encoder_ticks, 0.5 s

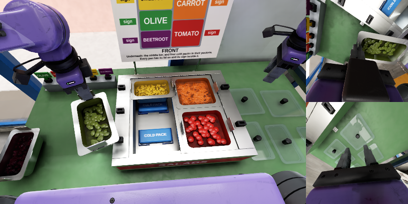R joints 132 81 62 100 52 128 -88, 449 -455 972, -1 0 -100, 87 -50 0, 40. L joints 151 50 51 124 -23 -98 17, 382 180 1003, 0 -1 -100, -94 -33 1, 3. Torso joints 657. Base. Head -4 58. Camera 119 -5 1358, 53 -4 -85, -7 -100 0
3548,2975,2751,3190,2642,3508,1049,40,3763,2613,2628,3457,1782,932,2245,3,657,0,0,2048,2002,2708

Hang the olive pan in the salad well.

3548,2976,2751,3190,2641,3508,1049,40,3801,2522,2600,3437,1821,1003,2436,0,657,0,0,2048,2002,2707
